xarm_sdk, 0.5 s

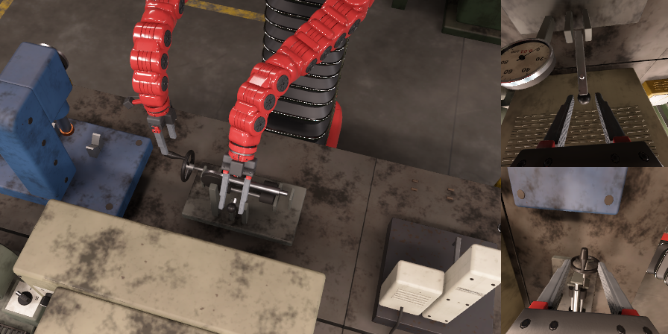R 686 -254 1009, 13 13 -98, -99 1 -13, 53. L 859 -10 1072, 67 1 -74, 0 100 1, 41. Camera 1424 193 2312, -48 -13 -87, -28 96 1
right.set_servo_cartesian([686.1, -254.4, 1008.5, -172.7, 7.3, -89.9])
right.set_gripper_position(563)
left.set_servo_cartesian([859.5, -9.7, 1071.5, 179.5, 42.0, 179.9])
left.set_gripper_position(432)

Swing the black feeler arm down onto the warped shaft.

right.set_servo_cartesian([686.6, -254.5, 1005.3, -172.2, 7.0, -90.3])
right.set_gripper_position(510)
left.set_servo_cartesian([859.8, -9.7, 1069.2, 180.0, 42.0, 179.8])
left.set_gripper_position(218)
